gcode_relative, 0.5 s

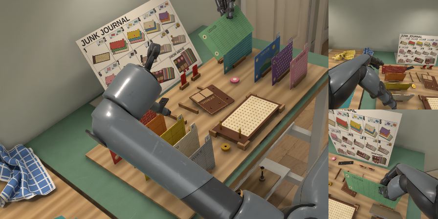R 567 -223 1025, -40 52 -76, 79 -22 -57, 0, tips 17 40 123, 24 52 124, 6 52 124, -13 51 120. L 503 377 1087, -2 -61 -79, -98 -12 12, 96, tips 17 13 122, 29 -106 123, 6 -107 125, -18 -107 121. Base. Camera 58 865 1581, 49 -63 -61, -84 -52 -14

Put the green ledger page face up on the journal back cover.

T1 G91 G1 X-41.1 Y66.5 Z-16.0 A1.4 B18.4 C-1.5 S0.0
